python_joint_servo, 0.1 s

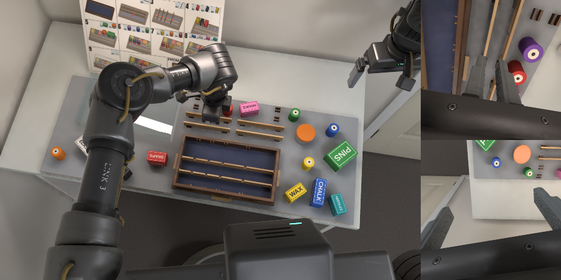R joints 119 44 -113 103 -84 20 146, 513 -346 332, 0 0 -100, 0 100 0, 110. L joints 89 -4 -118 67 -64 10 59, 562 23 91, 0 0 -100, 97 -25 0, 15. Torso joints 807. Base. Camera 103 57 1113, 35 -2 -93, -8 -100 -1
right.servo_j([2.085, 0.764, -1.967, 1.795, -1.464, 0.349, 2.547])
right.gripper.move(0.110)
left.servo_j([1.557, -0.073, -2.062, 1.169, -1.112, 0.174, 1.033])
left.gripper.move(0.015)
torso.move(0.807)
base.move(0.000, 0.000, 0.000)

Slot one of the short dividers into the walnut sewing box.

left.servo_j([1.539, -0.107, -2.094, 1.038, -1.099, 0.224, 0.956])
